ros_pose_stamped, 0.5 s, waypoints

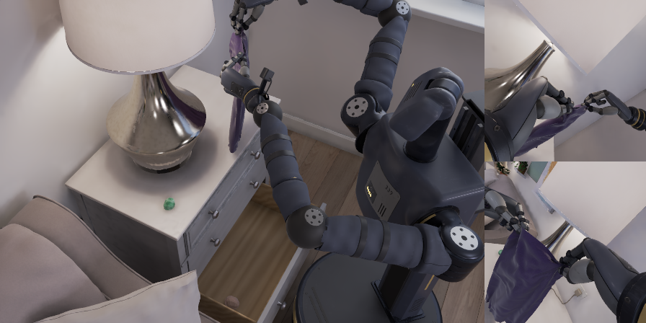R 339 -550 1153, 44 4 -89, 89 7 45, 0, tips 17 42 124, 25 52 126, 6 46 124, -10 43 56, -22 42 51. L 373 -418 1152, -44 -90 -7, -89 44 -8, 0, tips 14 -40 126, 25 -48 125, 6 -51 127, -10 -43 56, -22 -42 51. Camera 692 661 2007, -19 -63 -75, -96 28 1
right_pose: {position: {x: 0.3386, y: -0.5501, z: 1.1531}, orientation: {x: 0.661, y: 0.714, z: 0.170, w: 0.154}}
right_gripper: {position: 0.0000}
right_thumb: {thumb_x: 0.0174, thumb_y: 0.0422, thumb_z: 0.1236}
right_index: {index_x: 0.0254, index_y: 0.0517, index_z: 0.1261}
right_middle: {middle_x: 0.0056, middle_y: 0.0460, middle_z: 0.1239}
right_ring: {ring_x: -0.0099, ring_y: 0.0430, ring_z: 0.0559}
right_little: {little_x: -0.0220, little_y: 0.0420, little_z: 0.0510}
left_pose: {position: {x: 0.3725, y: -0.4177, z: 1.1517}, orientation: {x: 0.360, y: -0.635, z: 0.385, w: 0.564}}
left_gripper: {position: 0.0000}
left_thumb: {thumb_x: 0.0140, thumb_y: -0.0403, thumb_z: 0.1259}
left_index: {index_x: 0.0252, index_y: -0.0478, index_z: 0.1249}
left_middle: {middle_x: 0.0062, middle_y: -0.0507, middle_z: 0.1269}
left_ring: {ring_x: -0.0101, ring_y: -0.0426, ring_z: 0.0556}
left_little: {little_x: -0.0219, little_y: -0.0418, little_z: 0.0509}

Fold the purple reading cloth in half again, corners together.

right_pose: {position: {x: 0.3478, y: -0.5432, z: 1.1542}, orientation: {x: 0.562, y: 0.786, z: 0.212, w: 0.147}}
right_thumb: {thumb_x: 0.0196, thumb_y: 0.0721, thumb_z: 0.1077}
right_index: {index_x: 0.0179, index_y: 0.0328, index_z: 0.1176}
right_middle: {middle_x: 0.0046, middle_y: 0.0337, middle_z: 0.1160}
right_ring: {ring_x: -0.0100, ring_y: 0.0431, ring_z: 0.0555}
right_little: {little_x: -0.0216, little_y: 0.0420, little_z: 0.0511}
left_pose: {position: {x: 0.3203, y: -0.4126, z: 1.1523}, orientation: {x: 0.359, y: -0.635, z: 0.385, w: 0.565}}
left_thumb: {thumb_x: 0.0198, thumb_y: -0.0804, thumb_z: 0.1063}
left_index: {index_x: 0.0177, index_y: -0.0312, index_z: 0.1164}
left_middle: {middle_x: 0.0040, middle_y: -0.0300, middle_z: 0.1141}
left_ring: {ring_x: -0.0106, ring_y: -0.0421, ring_z: 0.0557}
left_little: {little_x: -0.0213, little_y: -0.0410, little_z: 0.0513}
